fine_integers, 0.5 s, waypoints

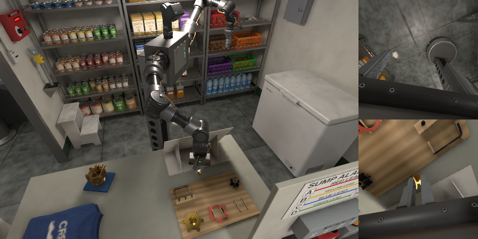R 462 -583 148, 0 0 -100, -96 -29 0, 12. L 370 518 482, 0 0 -100, 0 -100 0, 110. Base. Camera 627 -1197 1023, -31 71 -63, 93 37 -4
46248,-58311,14794,25210,-18717,-23,1199,37019,51767,48150,-31413,2,2,11000,0,0,0

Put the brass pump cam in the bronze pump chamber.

45320,-58096,16347,21316,-23070,-21,46,37021,51786,48100,-31418,5,9,11000,-2,0,1
